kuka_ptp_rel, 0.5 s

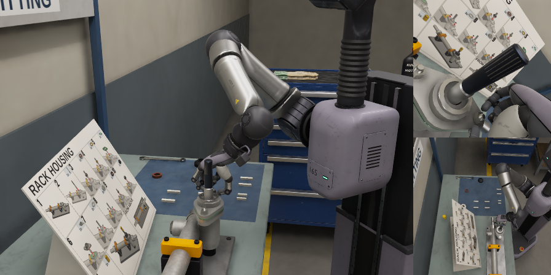R joints 139 24 60 128 -82 -88 139, 384 -54 136, 0 0 -100, 66 -75 -1, 15, tips 14 20 90, 14 59 92, 5 36 62, -8 34 55. Torso joints 734. Base. Camera 782 759 572, -41 -86 -31, -90 43 -1

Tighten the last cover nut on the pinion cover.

PTP_REL {A1 1.02, A2 17.11, A3 -2.39, A4 9.67, A5 -16.25, A6 17.50, A7 -36.63}
GRIP(15.8)
SET_torso({t1 0.9})
